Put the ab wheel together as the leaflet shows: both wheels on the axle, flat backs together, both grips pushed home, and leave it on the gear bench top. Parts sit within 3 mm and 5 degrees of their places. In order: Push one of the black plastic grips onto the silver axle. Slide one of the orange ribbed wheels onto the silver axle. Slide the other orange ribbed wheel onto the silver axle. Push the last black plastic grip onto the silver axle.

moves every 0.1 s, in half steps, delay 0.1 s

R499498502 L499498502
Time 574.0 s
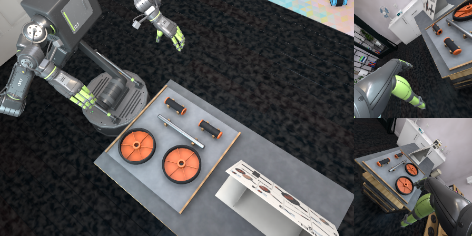C563 R387718387499600500589500454096t515488623i521606624m504606625r487607622l472604602e313722384 L470744468500600501411500546096t515512623i521394624m504394625r487393622l472396602e448740541

B500501499
B502505496
B504510491
B506514487
R504496507 B508519483
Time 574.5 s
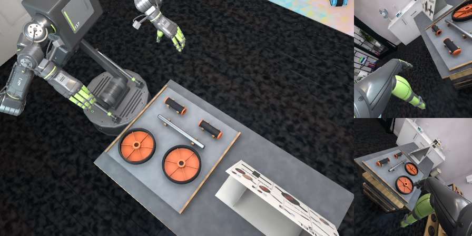C563 R387718389499600500587500451096t515488623i521606624m504606625r487607622l472604602e314722387 L472744467500600501413500549096t515512623i521394624m504394625r487393622l472396602e452740541

B510524479
B511528474
B513532470
B515537467
B517541463
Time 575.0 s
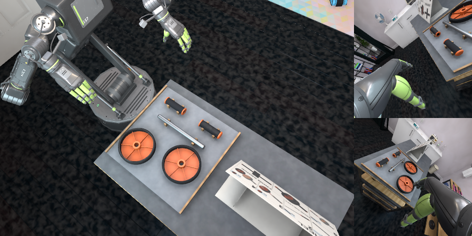C563 R387718395500600500582500443096t515488623i521606624m504606625r487607622l472604602e314722401 L479744465501600501418500557096t515512623i521394624m504394625r487393622l472396602e467740541

B519544460
B521547456
B523551453
B524554450
B525557448
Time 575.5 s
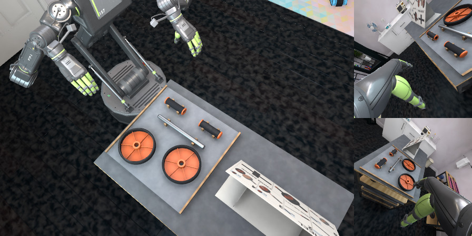C563 R390718406499600500572500430096t515488623i521606624m504606625r487607622l472604602e319722424 L492744460501600501429500570096t515512623i521394624m504394625r487393622l472396602e493740536

B526560445
B527562443
B528564441
B530565440
B531567439
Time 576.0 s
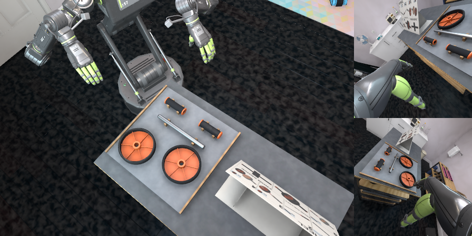C563 R396718421500600500553500415096t515488623i521606624m504606625r487607622l472604602e330722453 L508744449501600500447500585096t515512623i521394624m504394625r487393622l472396602e524740525

B531568438
B531568437
B531568436
B531569436
B531569436
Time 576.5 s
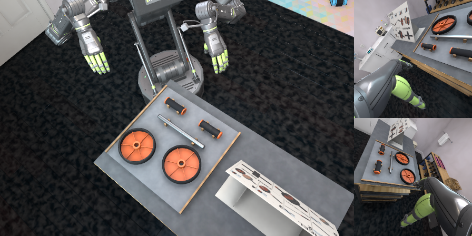C563 R405718433500600500534500406096t515488623i521606624m504606625r487607622l472604602e349722480 L520744436501600500466500594096t515512623i521394624m504394625r487393622l472396602e554740505

B531568437
B531567438
B530566439
B529565440
B528563442
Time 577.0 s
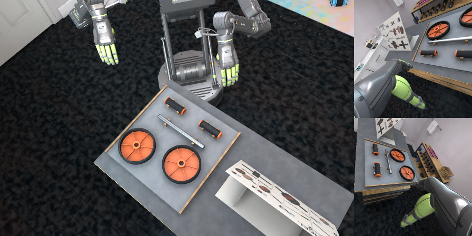C563 R417718443500600500511500401096t515488623i521606624m504606625r487607622l472604602e373722502 L530744420501600500489500599096t515512623i521394624m504394625r487393622l472396602e579740479

B527561444
B526559446
B525556449
B523553451
B521550454
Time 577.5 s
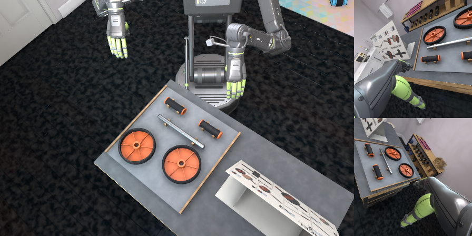C563 R430718449500600500490500401096t515488623i521606624m504606625r487607622l472604602e398722516 L536744403501600500511500599096t515512623i521394624m504394625r487393622l472396602e594740452

B520546457
B519543461
B517539465
B514535468
B512530472
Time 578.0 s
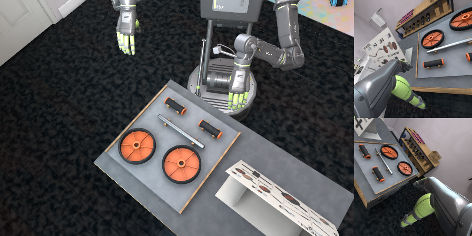C563 R438718452500600501477500403096t515488623i521606624m504606625r487607622l472604602e417722523 L537744392501600500523500597096t515512623i521394624m504394625r487393622l472396602e602740432

B511526476
B509522480
B507518484
B505513489
B503508493
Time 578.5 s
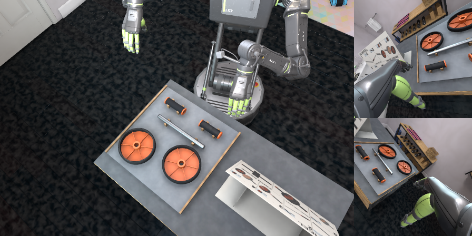C563 R443718453500600501471500404096t515488623i521606624m504606625r487607622l472604602e426722525 L538744386501600500530500596096t515512623i521394624m504394625r487393622l472396602e605740421

hold
hold
hold
hold
hold
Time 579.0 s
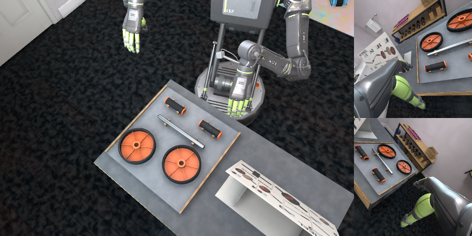C563 R443718453500600500470500405096t515488623i521606624m504606625r487607622l472604602e427722526 L537744387501600500530500595096t515512623i521394624m504394625r487393622l472396602e605740421

hold
hold
hold
hold
B501503497
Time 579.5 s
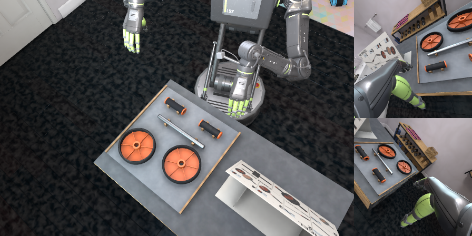C563 R443718453500600500470500405096t515488623i521606624m504606625r487607622l472604602e427722525 L537744386501600500530500595096t515512623i521394624m504394625r487393622l472396602e606740421

B505511489
B511523478
B517534467
B522544457
B526551450
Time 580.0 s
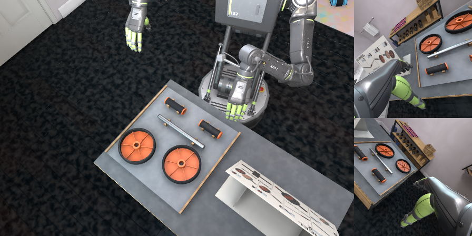C563 R448718454500600500461500408096t515488623i521606624m504606625r487607622l472604602e439722526 L536744379501600500539500592096t515512623i521394624m504394625r487393622l472396602e608741406

B528555446
B529557444
B528555445
B526551449
B522544456
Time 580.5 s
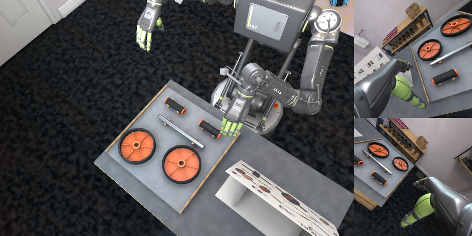C563 R460718453500600501444500417096t515488623i521606624m504606625r487607622l472604602e465722527 L530744362501600500557500582096t515512623i521394624m504394625r487393622l472396602e605740375

B518536465
B512525476
B506513487
hold
hold
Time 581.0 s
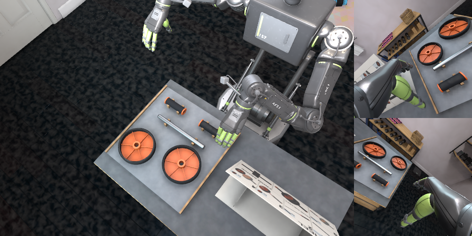C563 R464718452500600501437500422096t515488623i521606624m504606625r487607622l472604602e476722526 L527744356501600500563500578096t515512623i521394624m504394625r487393622l472396602e603740363

hold
hold
hold
hold
hold
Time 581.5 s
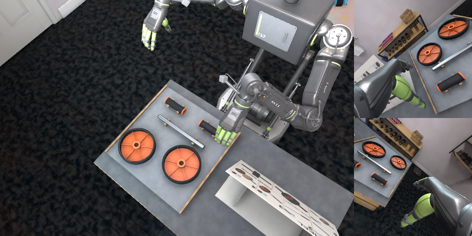C563 R464718453500600501437500422096t515488623i521606624m504606625r487607622l472604602e475722526 L527744356501600500563500578096t515512623i521394624m504394625r487393622l472396602e603740363

hold
hold
Lt500499500i500501500m500501500r500501500l500501500
L502500501t500489501i500512501m500512500r500512500l500509505
L500504502i500513501l500508504
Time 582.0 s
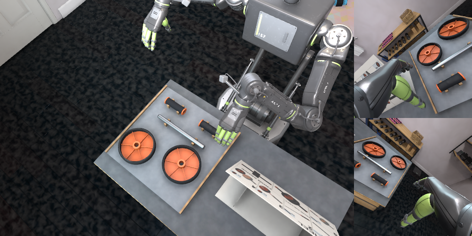C563 R464718453500600501437500422096t515488623i521606624m504606625r487607622l472604602e475722526 L527744356501600499563500578096t515509624i521398625m504397625r487396622l472398603e603740363

L496510509498500500500t500485501i500513501m500512500r500512500
L493514514496500501500t500487500i500512500m500512500r500512500l501510504
L490520519496500501500t500495500i500501500m500503500r500507500l500505502
L487526522496500501500t500491500i500505500m500503500r500507500l500506501
L484530525494500501500t500496500i500504500m500505500r500504500
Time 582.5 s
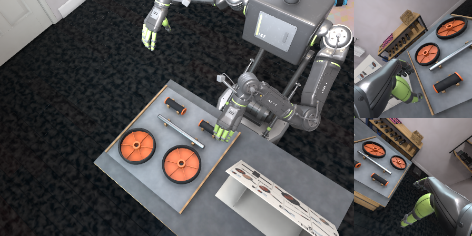C563 R464718453500600501437500422096t515488623i521606624m504606625r487607622l472604602e475722526 L523750361500600496563503578064t515491624i521413626m504411625r488414622l473413610e602743365

L484532527492500502500i500504500m500505500l500503500
L483532529494500501500i500502500m500505500r500502500e492506508
L483530531494500501500t500489499i500505499e494494500
L483530529494500501500t499500500i500499500m500501500e493488498
L483532529494500501500t500502500i500499500e489488499
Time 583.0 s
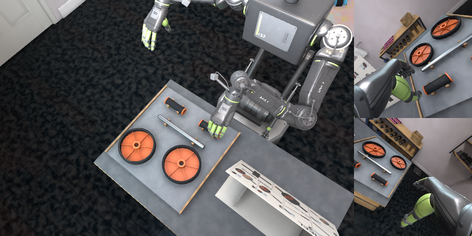C563 R464718453500600501437500422096t515488623i521606624m504606625r487607622l472604602e475722526 L519758368500600491563508577051t515483624i521419625m504417625r488416622l473414609e600744367

L481530530494500501500i500498500e486488501
L483530529494500501500e484490504
L484528525494500501500e484496508
L485528522494500501500e483506513
L488522519496500501500
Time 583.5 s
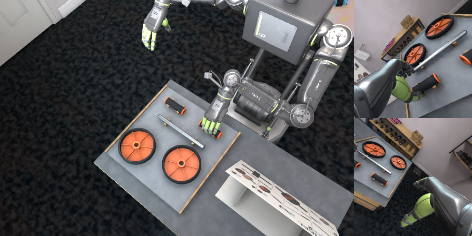C563 R464718453500600501437500422096t515488623i521606624m504606625r487607622l472604602e475722526 L513767375499599484563513577057t515489624i521417625m504417625r488416622l473414609e596743368

L492516517496500501500
L495510512
L498506507
hold
hold
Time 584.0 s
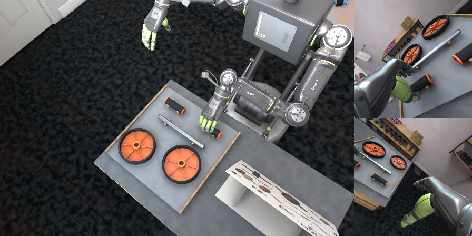C563 R464718453500600501437500422096t515488623i521606624m504606625r487607622l472604602e475722526 L511769377498599483563514577057t515489624i521417625m504417625r488416622l473414609e594745370

hold
hold
hold
L504496501
hold
L504496499
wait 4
L504502499
L504506499
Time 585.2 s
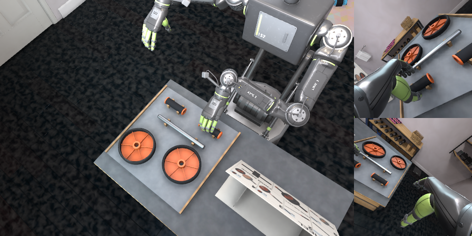C563 R464718453500600501437500422096t515488623i521606624m504606625r487607622l472604602e475722526 L512769377498599483563514577057t515489624i521417625m504417625r488416622l473414609e595745370

L503508497
L503508497
L502508500
L502510500500498500500
L502510500
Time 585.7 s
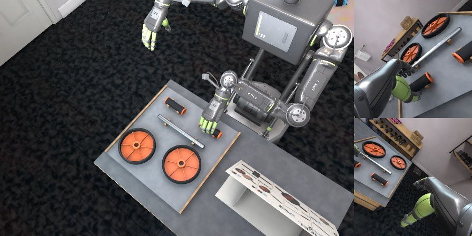C563 R464718453500600501437500422096t515488623i521606624m504606625r487607622l472604602e475722526 L512772376499599483562514577057t515489624i521417625m504417625r488416622l473414609e595746370

L502508500
L503508497
L503510497
L503510497
L503508497
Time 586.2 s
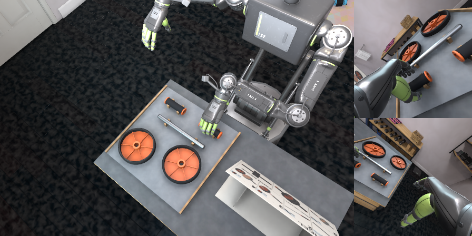C563 R464718453500600501437500422096t515488623i521606624m504606625r487607622l472604602e475722526 L512775376499599483562514577057t515489624i521417625m504417625r488416622l473414609e596747371

L501508498
L502510500
L502510500
L501508498
L501508498
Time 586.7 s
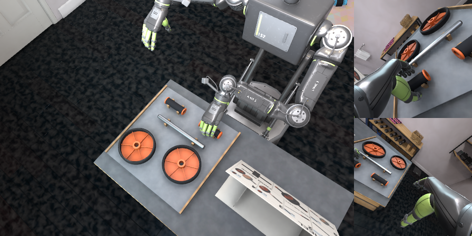C563 R464718453500600501437500422096t515488623i521606624m504606625r487607622l472604602e475722526 L512778375499599483562514577057t515489624i521417625m504417625r488416622l473414609e597749371

L502508500
L502506500
L502502500
hold
hold
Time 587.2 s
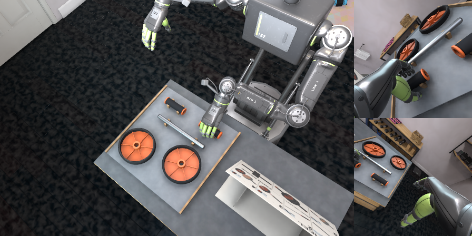C563 R464718453500600501437500422096t515488623i521606624m504606625r487607622l472604602e475722526 L511780375499599483562514577057t515489624i521417625m504417625r488416622l473414609e597749371

Lt500495500i500505500m500505500r500505500l500504500
hold
Lt500495500i500505500m500505500r500505500l500504500
Lt500496500i500505500m500505500r500505500l500504500
Lt500496500i500505500m500505500r500505500l500504500
Lt500496500i500505500m500505500r500505500l500504500
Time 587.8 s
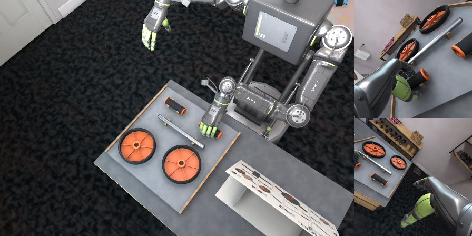C563 R464718453500600501437500422096t515488623i521606624m504606625r487607622l472604602e475722526 L511780375499599483562514577045t515483624i521424625m504424625r488423622l473420609e597749371

Lt500496500i500505500m500505500r500505500l500504500
Lt500496500i500504500m500505500r500505500l500504500
Lt500496500i500505500m500505500r500505500l500504500
Lt500496500i500504500m500505500r500505500l500504500
Lt500496500i500504500m500505500r500505500l500505500
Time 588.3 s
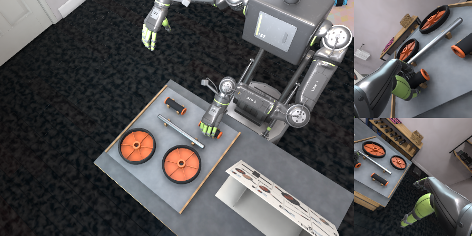C563 R464718453500600501437500422096t515488623i521606624m504606625r487607622l472604602e475722526 L511780375499599483562514577032t515478624i521431625m504431626r488431622l472427609e597749371

Lt499500500i500505500m500501500r500505500l500505500
Lt500491498i500504499m500503499r500502499l500507500
Lt502477493i500510497m500506497r500504499
Lt503465487i499516494m500509496r500505498
Li499517494m500509496
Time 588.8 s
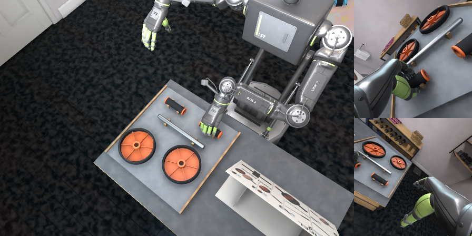C563 R464718453500600501437500422096t515488623i521606624m504606625r487607622l472604602e475722526 L511780375499599483562514577027t515475624i521433625m504433625r487433622l472435609e597749371

Lt503467487i499519493m500511496l500502500
Li500519494
hold
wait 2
R503498497t500508501i500493501m500492500r500492500l500494503e501496504 L502496501
R503500495t500512501i500488501m500488500r500488500l500491505e501492506 L502494500
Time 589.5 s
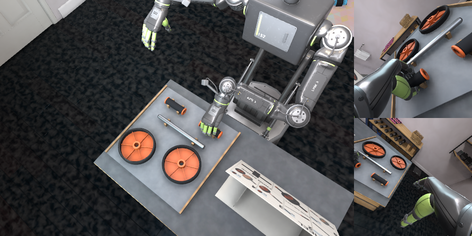C563 R464718453500600501437500422096t515489623i521604625m504605625r487605622l472603603e475722526 L511780375499599483562514577026t516474624i521433625m503433625r487433622l472437609e597749371

R501502489t500512501i500486501m500488500r500488500e500492502 L502488501
R500506484t500512500i500489500m500488500r500488500l501494503e498496500 L504484501
R498510478t500512500i500489500m500488500r500488500l501492503e498498499 L502478501
R498516474t500513500i500489500m500488500r500488500l501490502e497500495 L504476499
R498516468t500512500i500489500m500488500r500488500l500489501e495500481 L502468500
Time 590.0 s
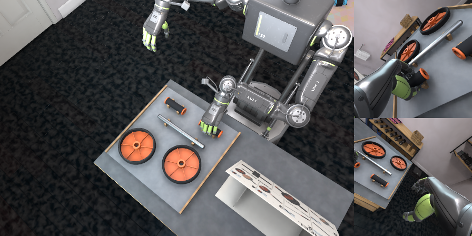C563 R463720449500600501438501422064t515508624i521586626m504586625r488586622l473591608e475720525 L511777375499599483562514577026t517474624i521433625m503433625r487434621l472437609e597748371

R499518463t500504500i500499500m500499500r500495500l500492500 L504470499500500502500t501468487r501505499
R501520463t501514498i500494499m500497499r500495500l500493500 L508470498502498508500
R501520465t500502500i500496500m500496500r500497500l500495500 L513474495505494513500
R501518465t500502500m500495500 L516472492506494517500
R501518465t500500501i500499500m500500501 L522474488506494517500t500468487i499520493
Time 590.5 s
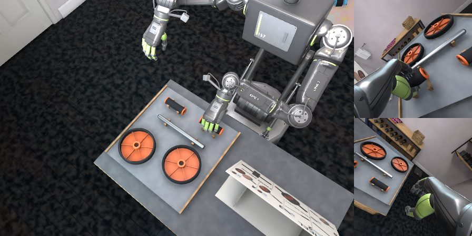C563 R462726439500600501437501422041t515521624i521576625m504577625r488577622l473578609e473724517 L513769374492599486559516579026t517474624i521433625m503433625r488434622l472437609e599747369

R501516465t501515497i500493498m500498499 L526476489506494517500e531502484
R503514464t500499500i500500499m500499500 L526478489506494515500
R505514464i500501500m500498500 L526482489506494517500
R504516466i500504501 L526486489506494517500
R506516466 L526488489506494517500
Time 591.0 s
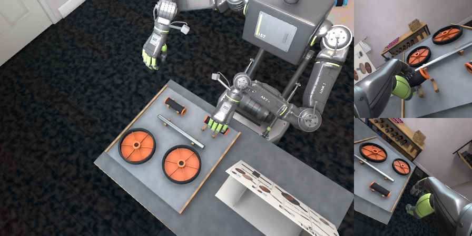C563 R462731429500600501437501422039t515521624i521574625m504575625r488576622l473577609e472727509 L518764371477597491552520583026t517474624i521433625m503433625r488434622l472437609e609749365

R506516466 L524490490507494519500t499468488r501506498
R508514467 L526490489507494519500
R508516467 L526490489507494519500
R510514467 L525490492507494519500
R510514467 L525492492507494519500
